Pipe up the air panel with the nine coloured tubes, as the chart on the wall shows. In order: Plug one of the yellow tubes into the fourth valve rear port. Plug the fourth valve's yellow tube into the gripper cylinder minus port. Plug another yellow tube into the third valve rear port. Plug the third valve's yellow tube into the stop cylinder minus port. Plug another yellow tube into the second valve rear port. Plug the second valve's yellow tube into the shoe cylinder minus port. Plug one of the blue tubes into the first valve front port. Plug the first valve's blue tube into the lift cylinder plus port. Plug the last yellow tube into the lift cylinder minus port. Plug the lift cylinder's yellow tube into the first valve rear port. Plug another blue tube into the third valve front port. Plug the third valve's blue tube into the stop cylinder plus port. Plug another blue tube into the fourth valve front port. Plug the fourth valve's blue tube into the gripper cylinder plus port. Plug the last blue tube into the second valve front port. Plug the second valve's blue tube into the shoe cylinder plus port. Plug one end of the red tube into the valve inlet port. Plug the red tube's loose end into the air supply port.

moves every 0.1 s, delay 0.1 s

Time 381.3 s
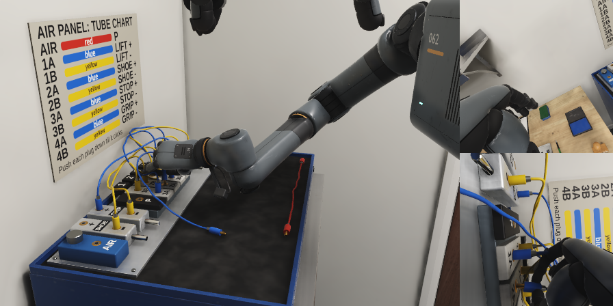C521 R460598481465559573407467482000t516535608i525557609m506545564r486543557e564564511 L510503329500600500600500498096t517513622i529394623m506393625r482393621e610483293

R502503493i499491495
R502505494t503510495i499490494
R501507496t504510495
R501506498m500500499
hold
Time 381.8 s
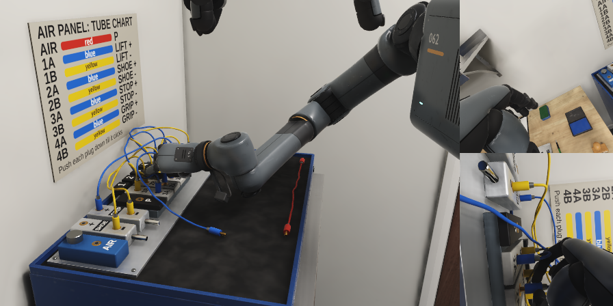C521 R460599479465559573407467482000t514536607i525557609m506545564r486543557e564565510 L510503329500600500600500498096t517513622i529394623m506393625r482393621e610483293

hold
R501502499
R501500500t504507497i499493496m500500502r500499501
Rt504501499i500499498m500500506r500499505
R501499499t503496500i500504500m500499510r500496508
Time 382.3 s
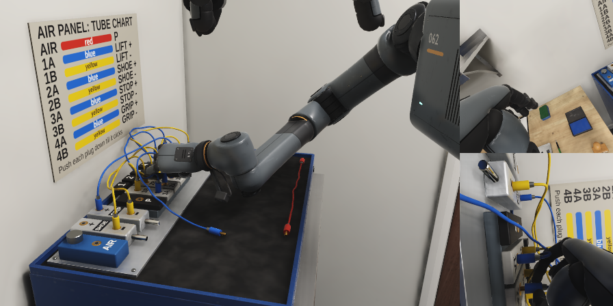C521 R460599479465559573407468482000t514536607i525557609m506545564r486543557e564565510 L510503329500600500600500498096t517513622i529394623m506393625r482393621e610483293

R500498499497499499500t503495500i500505500m500499509r500498507
R500496500493499499500i500505500m500500507r500499505
R500494501490499498500m500500503r500500503
R499491502488498497500r500500502e504492510
R499490502487498497500e505491511
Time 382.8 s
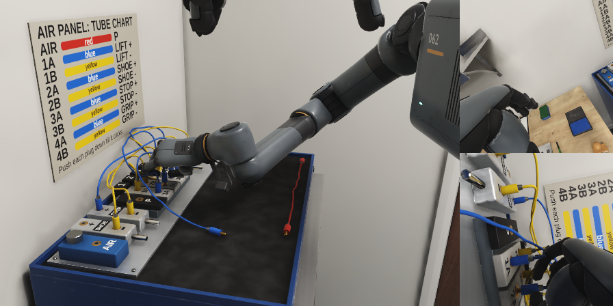C521 R460597479466569564407468484006t517531607i525563609m506544575r487540566e565565512 L510503329500600500600500498096t517513622i529394623m506393625r482393621e610483293

R500491502487499498500i500499500e506494509 Le498502498
R500494502490499498500t500501500
R499496501493499499500
hold
hold
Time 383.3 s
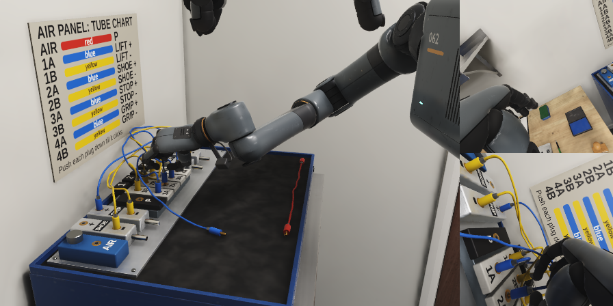C521 R460594479467580549406468488006t517531607i525562609m506544575r487540567e568561516 L510503329500600500600500498096t517513622i529394623m506393625r482393621e610484292

hold
hold
R500501502i500499500
R499503503t500504500i500495500
R499503502
R500502500i500495500
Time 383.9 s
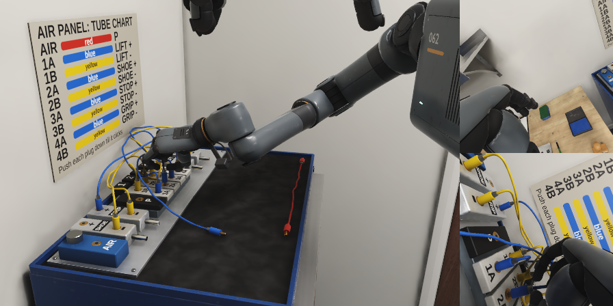C521 R460595480467580550406468488003t517533607i525560609m506544575r487540567e568561516 L510503329500600500600500498096t517513622i529394623m506393625r482393621e610484292

R501502500t500503500i500495500
Ri500495500
R500502500t500503500i500495500
Rt500500499i500499499
R500502500499500499500t501505497i500495497m500500498r500500498
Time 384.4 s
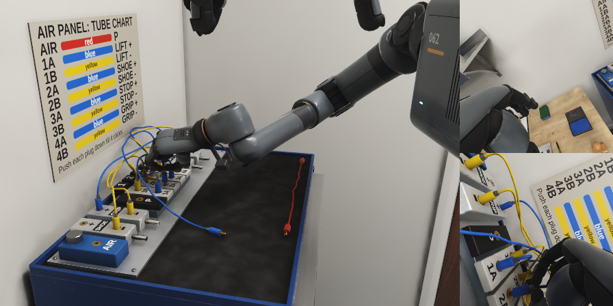C521 R460595480467580550406468488000t517536608i525554609m506544575r487540567e568562516 L510503329500600500600500498096t517513622i529394623m506393625r482393621e610484292

Rt501504498i500496498m500500497r500500497
hold
Rm500500498r500501498
Rm500500498
hold
hold
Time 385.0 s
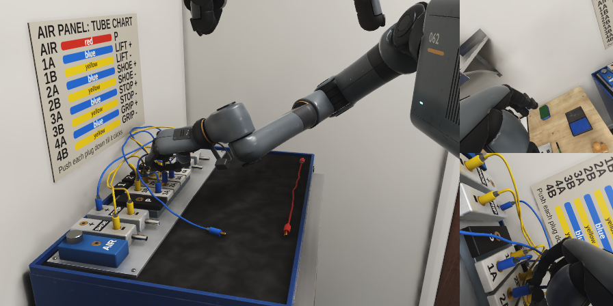C521 R460595480467581549406469488000t517536607i524553609m506544572r487541564e568562516 L510503329500600500600500498096t517513622i529394623m506393625r482393621e610484292

hold
hold
R499501500
R499502500
R499504500
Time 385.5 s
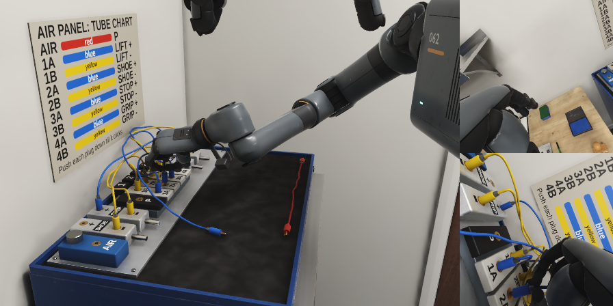C521 R460595480467581549406469488000t517536607i524553609m506544570r487541563e568562516 L510503329500600500600500498096t517513622i529394623m506393625r482393621e610484292

R500507500
R500510500
R500513501
R501515502t502505498i499495498m500500499r500500499
R501516502
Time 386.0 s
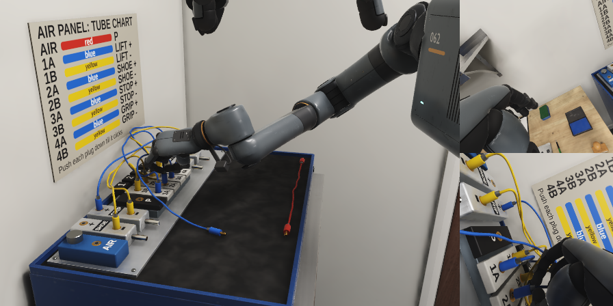C521 R459596480466581549406468488000t516536607i524553608m506544570r487541563e568562515 L510503329500600500600500498096t517513622i529394623m506393625r482393621e610484292

R500516503t503503499i500496499
R500516503
R500516503
hold
R500516503501501498500
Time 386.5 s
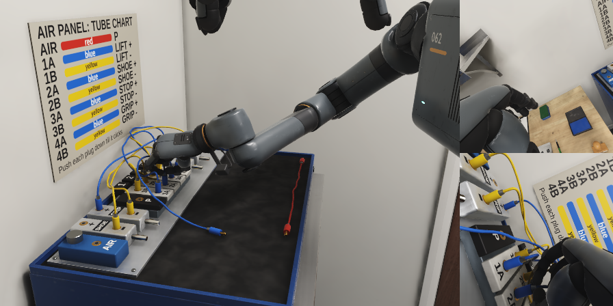C521 R460598480466580549406467488000t515537606i525553607m506544570r487541562e569563515 L511503329499600500600501498096t517513622i529394623m506393625r482393621e610484292

hold
hold
R500512502
R500509502
R500504502
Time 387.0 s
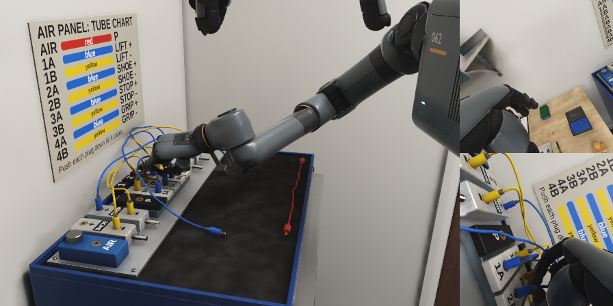C521 R460598479466580549406467489000t515537606i525553607m506544569r487541562e569563515 L511503329499600500600501498096t517513622i529394623m506393625r482393621e610484292

R500500502
R500498501
R500496501t502504499
hold
hold
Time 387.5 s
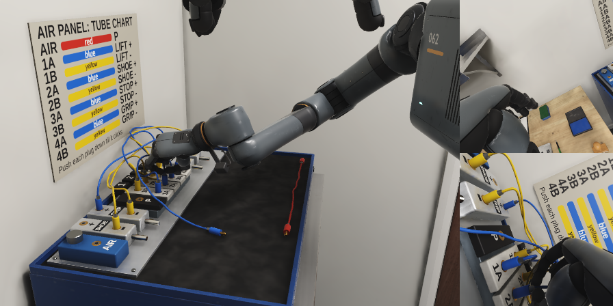C521 R460597480468581549406469489000t516536607i524552608m506544569r487541562e568563515 L510503329500600500600500498096t517513622i529394623m506393625r482393621e610484292

hold
hold
Rm500500501
R500498501
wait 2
R500499500t501505498i500497498
